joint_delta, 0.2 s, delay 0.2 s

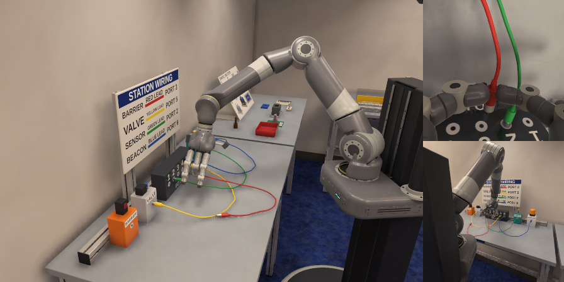R joints 53 37 45 99 -29 54 -95, 636 -126 69, 18 21 -96, 25 94 25, 6, tips 0 -17 157, 30 94 176, 0 12 159, -30 94 176. Torso joints 695. Base. Camera 694 1021 699, -9 -92 -39, -100 10 1

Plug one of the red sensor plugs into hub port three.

R481532485465488496500494t500515490i500500500m500479488r500500500 B500500500
